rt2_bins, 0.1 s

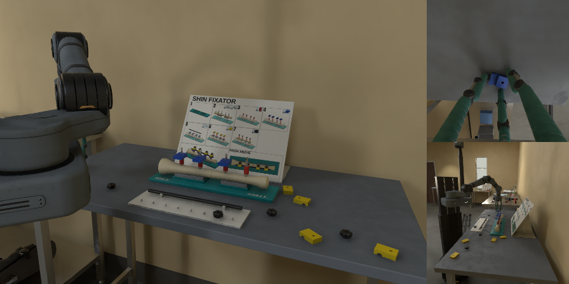R 161 580 865, 0 0 -100, -4 -100 0, 52. Base. Camera 109 -679 1273, 43 87 -26, 90 -44 2

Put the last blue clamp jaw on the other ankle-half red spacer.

0 128 128 128 128 128 128 200 128 128 128
